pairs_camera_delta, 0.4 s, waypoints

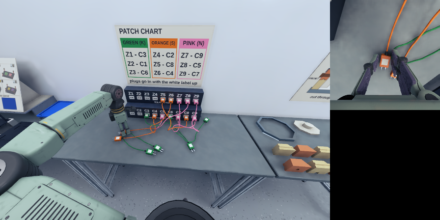R -233 114 638, 0 78 62, 48 55 -69, 33. Base. Camera 1359, 0 -78 -62

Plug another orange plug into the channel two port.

position x=+0 y=+1 z=+1 rotation rx=+0.0 ry=+0.0 rz=+0.0 grip=-33 | base forward=+0 left=+0 turn_left=+0.0
